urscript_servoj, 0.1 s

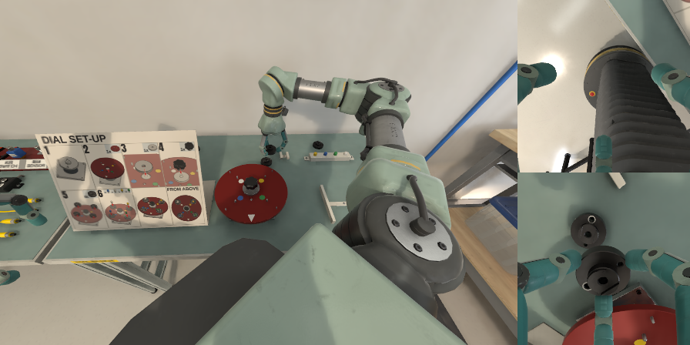R joints 96 70 -94 101 -124 110 12, 454 -435 100, 1 0 -100, -96 28 -1, 44, tips 0 -31 146, 26 15 146, -26 15 146. L joints 114 43 -92 112 -109 119 -21, 432 197 240, 0 0 -100, 64 -77 0, 94, tips 0 55 147, 48 -27 147, -48 -27 146. Torso joints 317. Base. Camera 86 -54 532, 51 -45 -73, -66 -75 0
servoj([1.6669, 1.2202, -1.6402, 1.7583, -2.1665, 1.9195, 0.2046]) # right
rq_move(176) # right
set_thumb([0.000, -0.031, 0.146]) # right
set_index([0.026, 0.015, 0.146]) # right
set_middle([-0.026, 0.015, 0.146]) # right
servoj([1.9868, 0.7552, -1.6141, 1.9493, -1.9045, 2.0729, -0.3713]) # left
rq_move(87) # left
set_thumb([0.000, 0.055, 0.147]) # left
set_index([0.048, -0.027, 0.147]) # left
set_middle([-0.048, -0.027, 0.146]) # left
set_torso([0.317])
set_base([0.000, 0.000, 0.0000])

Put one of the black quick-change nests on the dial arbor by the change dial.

servoj([1.7344, 1.2568, -1.6612, 2.0075, -2.1371, 1.9554, -0.0636]) # right
rq_move(202) # right
set_thumb([0.000, -0.017, 0.140]) # right
set_index([0.007, 0.004, 0.138]) # right
set_middle([-0.008, 0.004, 0.138]) # right
servoj([1.9850, 0.7553, -1.6143, 1.9502, -1.9057, 2.0712, -0.3699]) # left
rq_move(86) # left
set_base([0.000, 0.000, 0.0004])
